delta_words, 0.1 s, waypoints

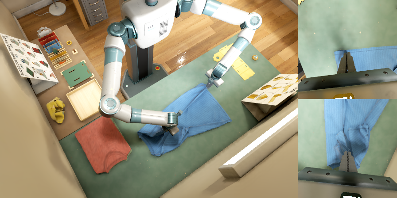R 130 1309 282, 0 100 1, 59 1 -81, 2. L 464 1387 630, 0 100 1, 59 1 -81, 3. Base. Camera 1452, 1 94 35, 100 -1 0

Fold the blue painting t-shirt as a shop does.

R right 32 down 49 near 39 tipnear 1 close 2 L right 11 down 17 near 14 tipaway 0 close 1 B500500500
